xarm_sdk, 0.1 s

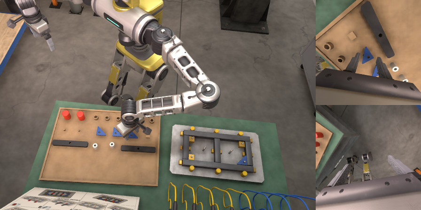R 343 -212 226, 0 0 -100, 0 -100 0, 110. L 345 324 44, 0 0 -100, 99 -10 0, 48. Base. Camera 639 666 1032, -42 -31 -85, -66 75 6
right.set_servo_cartesian([343.0, -212.4, 226.2, -180.0, 0.0, 0.0])
right.set_gripper_position(850)
left.set_servo_cartesian([345.3, 323.6, 43.8, 180.0, 0.2, 84.0])
left.set_gripper_position(369)
base.move(0.0, 0.0, 0.0)

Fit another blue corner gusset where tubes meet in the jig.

right.set_servo_cartesian([342.9, -212.6, 226.0, -180.0, 0.0, 0.0])
left.set_servo_cartesian([346.6, 323.1, 35.7, 179.7, 0.2, 84.1])
base.move(0.0, 0.1, 0.0)
